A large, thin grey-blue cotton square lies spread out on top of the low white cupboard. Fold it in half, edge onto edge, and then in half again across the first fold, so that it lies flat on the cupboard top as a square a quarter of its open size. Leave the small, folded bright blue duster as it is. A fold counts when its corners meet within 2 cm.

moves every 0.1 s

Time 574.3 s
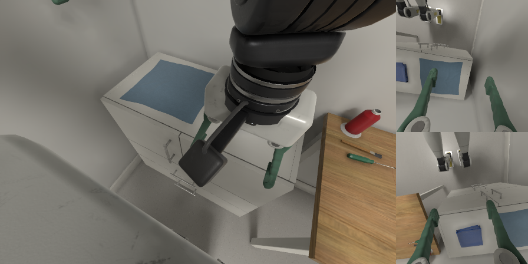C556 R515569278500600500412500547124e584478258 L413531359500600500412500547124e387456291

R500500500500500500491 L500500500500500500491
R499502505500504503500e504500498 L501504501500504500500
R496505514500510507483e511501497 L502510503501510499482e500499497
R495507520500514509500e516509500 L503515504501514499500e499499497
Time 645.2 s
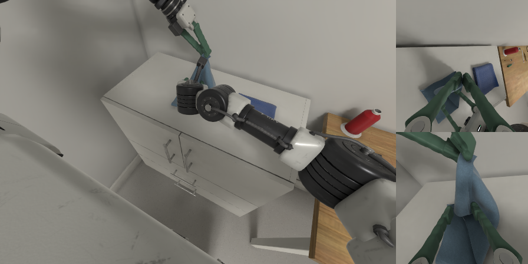C556 R496608383501550587598515489047e565570273 L509582392560580502558458431003e403513343

hold
R500500500500500500475
hold
hold
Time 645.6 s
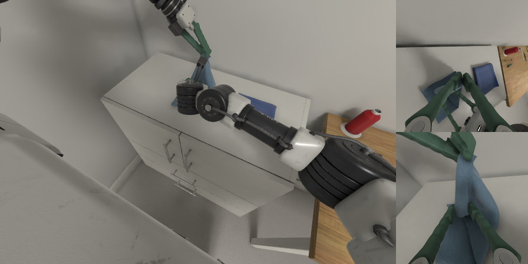C556 R496608383501550587598515489026e565570273 L509582392560580502558458431003e403513343

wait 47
R500500500500500500490
R500500500500500500490
R500500500500500500490
hold
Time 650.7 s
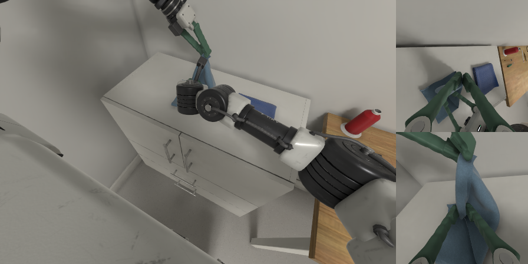C556 R496608383501550587598515489013e565570273 L509582392560580502558458431003e403513343

R500500500500500500494
R500500500500500500494
hold
hold
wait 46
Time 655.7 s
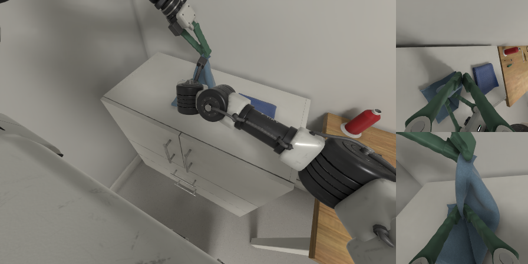C556 R496608383501550587598515489003e565570273 L509582392560580502558458431003e403513343

R499496489497498503500 L501500499
R499492479494496507500 L502501498
R502489477493495509500 L504502497
R504488478493494509500 L505502497
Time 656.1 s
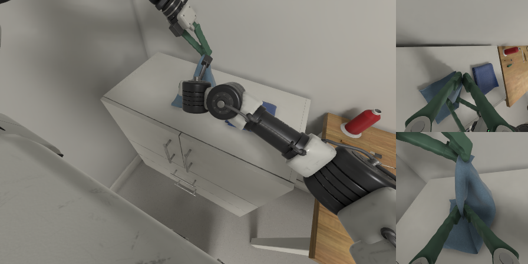C556 R495605376493556583597523493003e570576270 L509583391560580502559458431003e403513343

R506488478493494508500 L505503496
R509488479493495508500 L506504495
R513487479493495508500 L509505494
R515487478492495508500 L511505493
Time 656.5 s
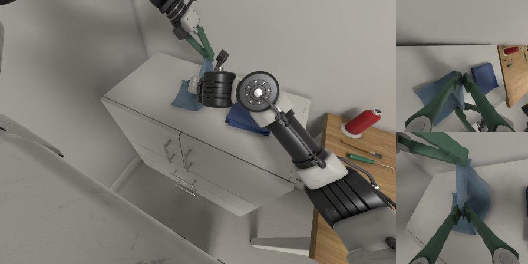C556 R499599367479562576594535498003e572586264 L513585389560580502558458431003e405513344

R517487479492495509500 L512507492
R517487481493495508500e505497501 L512507492
R517489484494496507500e518485506 L513506492
R517488487494496506500e523481507 L514505492
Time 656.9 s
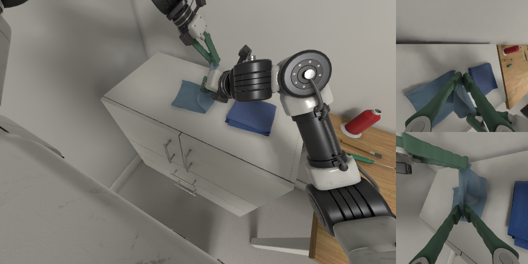C556 R507594358466565568589546501003e575587263 L518588386560580502558458430003e407514345

R516488488494496505500e524480506 L513505492
R515489489495497504500e524481505 L512505492
R509493493496498503500e516488503 L507503495
R503498498498499501500 L502501499
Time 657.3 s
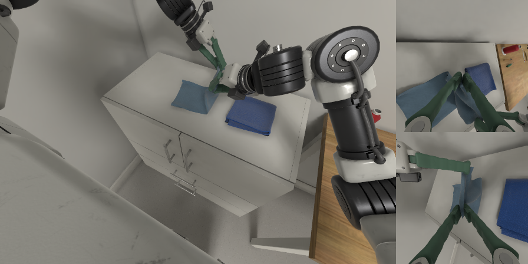C556 R513589354459567562586552501003e584580265 L523589382560580502558458431003e410515345

hold
hold
R500500499
hold
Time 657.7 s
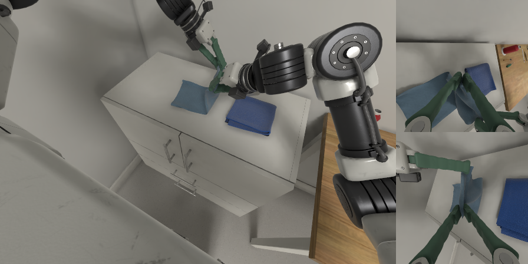C556 R513589354459567562586552501003e584580265 L523589383560580502558458431003e410515345

hold
R513500497502497498500e519495496 L507501499
R526501494504494495500e538489491 L514501498
R528502493504493494500e539487490 L517501498500500500500
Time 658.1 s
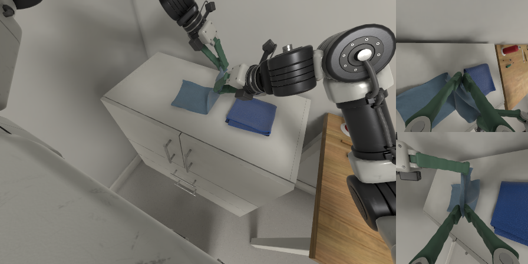C556 R518590353459567562588548506003e592577263 L526589382560580502558458431003e413515346

R521502494504493494500e531488491 L513501498
R511505497503495496500e521493492 L507503499
R505508498501497498500e513497494 L504504499
R502513499e511499494 L503508500
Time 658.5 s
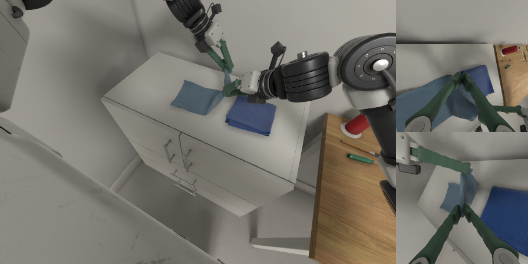C556 R524592352458567561590542515003e602574260 L530591381560580502558458431003e416516347

R501516499e511500493 L502510500
R501511499501500500500e508501495 L501507500
hold
hold
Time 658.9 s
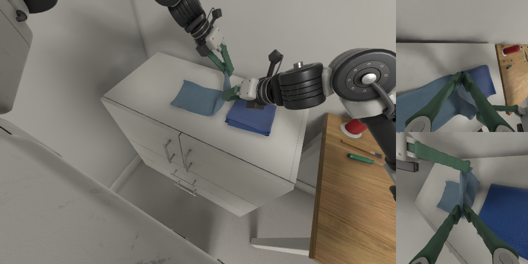C556 R524596351458567562590542515003e605574258 L530593381560580502558458431003e416517347

hold
L500500501
R498500500 L498500501
R486497501 L486498502
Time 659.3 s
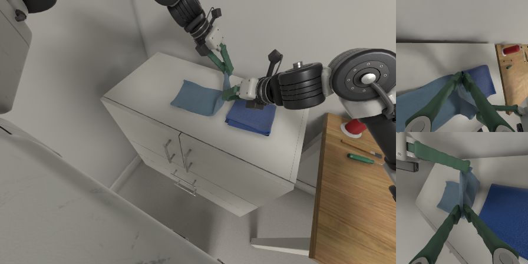C556 R523596351458567562590542515003e605574258 L529593381560580502558458431003e416517347

R474494503 L474497504
R469496505 L469499506499501500500e478502495
R471501507 L471505509497501500500e482505497
R475509508501499500500 L473513511495501501500e488508500
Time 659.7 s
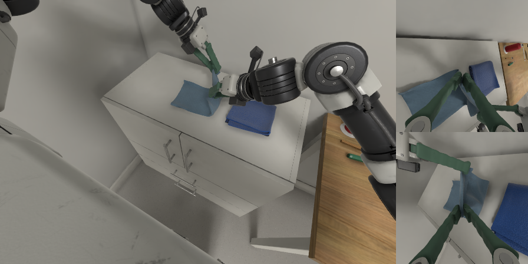C556 R511596354458567562590542516003e597572263 L517594384560580499558456431003e407518345

R476516509501498501500 L474520511495502501500
R478517509 L476521511495502501500
R479516507501499501500 L478520510495502500500
R481515506502499501500 L480519508496501500500
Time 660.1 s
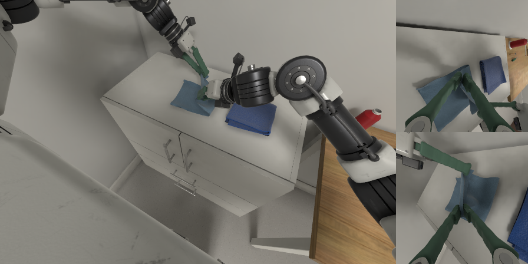C556 R502603358456566561589542518003e590575265 L507602388560580491556451433003e405521345

R483515505502499501500 L482517507496501501500
R485512504 L484516507497501501500
R487511504 L487514506498501500500
R489510504 L488512505
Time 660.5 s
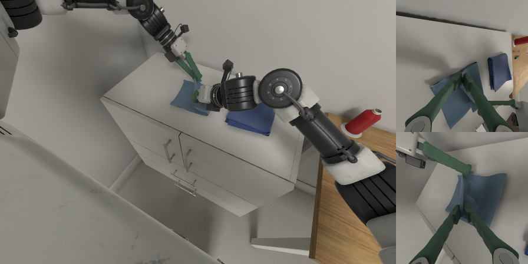C556 R496608360456565562588543519003e585578265 L500609390559580487556448435003e405524345

R491508502 L490509504499500500500
R495504500 L494506502
R498501499
hold
hold
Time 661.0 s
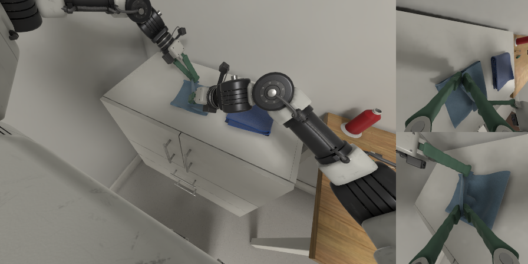C556 R494610361456565562588543519003e584579265 L498611391559580486556448436003e404525345

L500500501
hold
R500501500 L498502502
R500503502 L494505503
R501505503 L491508505
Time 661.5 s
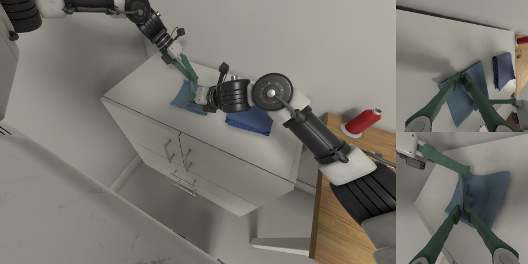C556 R494611362455564562588543519003e583579265 L496612392559580486556448435003e404525345

R501506504 L490509506
R501505503 L492507504
hold
hold
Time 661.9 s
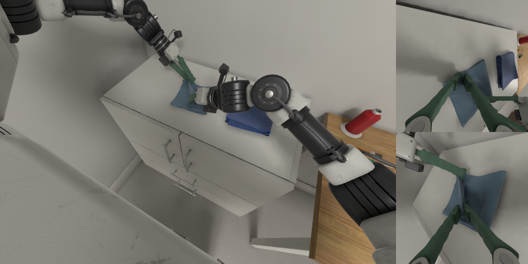C556 R494612363455564562588543519003e583580265 L493614393559580486556448436003e403527345

L500500501
hold
R501500500 L500500502
R501500502 L500500502
R501500502 L499500503500501500511
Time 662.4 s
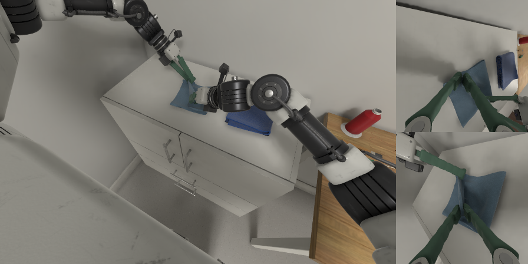C556 R495612364455565562588543519003e583579265 L493614394559580486556448435003e403526345

L496500503
L494499503501500500525
L493499503
R499500500 L495497501500500500521
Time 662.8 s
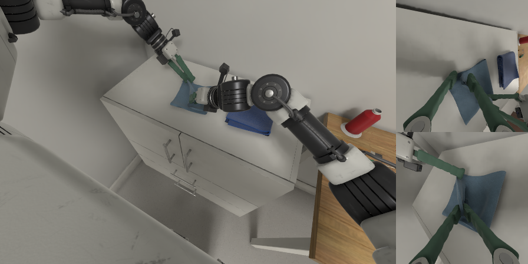C556 R495612364455564562588543519003e583579265 L491614395559580487555448435033e403526345

L497493501
R500500500 L499487501500500501503
L499479500e499491500
L500477499499500500500
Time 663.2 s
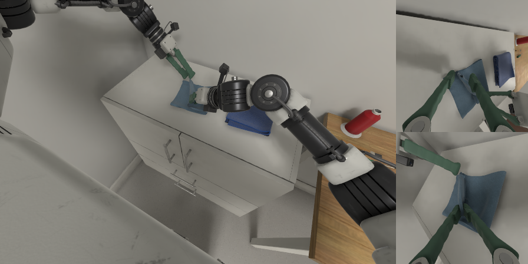C556 R495613364455564562588543519003e583580265 L490607395559580487556448435037e402524345

L500483498497499500500
L507490491494498501490
L517494480490496501500
L525497470488495501480
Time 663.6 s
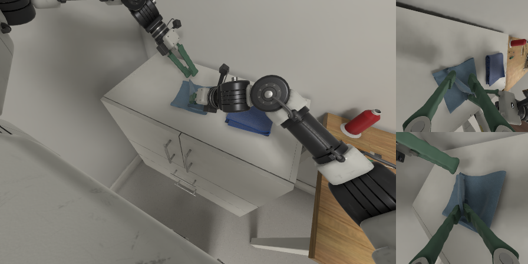C556 R495613364455564562588543519003e583579265 L495603389559579481559442444028e403522345

L529498463487495502500
L527501464488495502489e506510503
L521506470490495501500
L513513476491496500497
